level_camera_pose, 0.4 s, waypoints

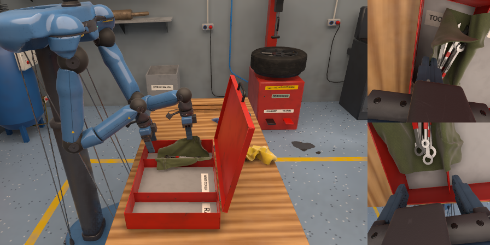R -183 716 1179, 18 97 13, -3 14 -99, 80. L 0 715 1240, 8 100 -4, -3 -4 -100, 2. Base. Camera 834, -2 45 89, 100 4 0
R454679545518597513497514401080 L500679560508600496497496400002 B500500500

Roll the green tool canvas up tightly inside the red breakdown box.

R454679545518597514497514401080 L500677559510599492497492400001
